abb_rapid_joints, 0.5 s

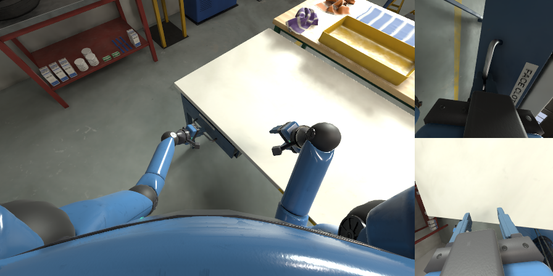R joints 18 -6 139 15 -107 40, 426 -268 928, 46 12 -88, -66 -61 -43, 60. L joints -7 13 58 59 -40 11, 596 25 685, 53 -63 -57, 37 -44 82, 10. Torso joints 637. Base. Head 0 62. Camera 94 0 1544, 47 0 -88, 0 -100 0
T_ROB_R: MoveAbsJ [18.0,-6.4,138.9,15.5,-107.1,40.3], vmax, fine, tool0;
T_ROB_R: g_MoveTo 59.9;
T_ROB_L: MoveAbsJ [-7.2,12.7,57.6,58.8,-40.5,10.8], vmax, fine, tool0;
T_ROB_L: g_MoveTo 9.8;
Set_torso [636.8];
Set_base [0.0,0.0,0.0];
Set_head [0.0,61.8];

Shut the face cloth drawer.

T_ROB_L: MoveAbsJ [-7.9,14.1,55.5,59.3,-40.0,10.4], vmax, fine, tool0;
T_ROB_L: g_MoveTo 0.0;
Set_base [-0.1,0.1,0.0];
